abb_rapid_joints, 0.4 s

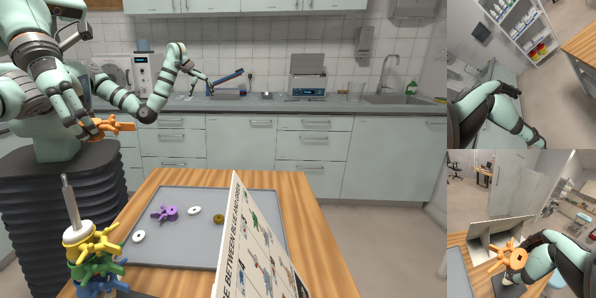R joints -48 79 83 120 108 -117 129, 288 -581 1194, 39 7 -92, 18 -98 0, 39, tips 13 13 105, 17 64 105, 3 64 105. L joints 64 -14 24 108 43 -160 55, 535 167 1109, 0 0 -100, -100 0 0, 81, tips 13 10 103, 18 -89 104, 3 -90 105. Torso joints 272. Base. Camera 417 -988 1305, 17 91 -37, 98 -19 -1
T_ROB_R: MoveAbsJ [-48.1,79.1,83.1,119.9,108.2,-117.3,128.5], vmax, fine, tool0;
T_ROB_R: g_MoveTo 38.6;
T_ROB_R: Set_thumb [12.7,12.7,104.5];
T_ROB_R: Set_index [17.3,63.6,105.1];
T_ROB_R: Set_middle [3.3,64.2,104.9];
T_ROB_L: MoveAbsJ [64.2,-14.2,24.4,107.6,43.2,-159.6,55.0], vmax, fine, tool0;
T_ROB_L: g_MoveTo 80.6;
T_ROB_L: Set_thumb [12.8,10.3,103.3];
T_ROB_L: Set_index [17.8,-89.0,104.3];
T_ROB_L: Set_middle [3.4,-89.5,105.2];
Set_torso [271.7];
Set_base [0.0,0.0,0.0];

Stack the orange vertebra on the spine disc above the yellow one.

T_ROB_R: MoveAbsJ [-50.8,83.4,84.4,114.2,109.5,-127.5,145.3], vmax, fine, tool0;
T_ROB_R: g_MoveTo 23.9;
T_ROB_R: Set_thumb [13.7,27.3,102.5];
T_ROB_R: Set_index [16.9,54.4,103.4];
T_ROB_R: Set_middle [3.5,59.2,103.9];
T_ROB_L: MoveAbsJ [64.5,-14.3,24.6,107.7,43.2,-160.0,55.0], vmax, fine, tool0;
Set_torso [270.8];
Set_base [0.1,0.1,0.0];
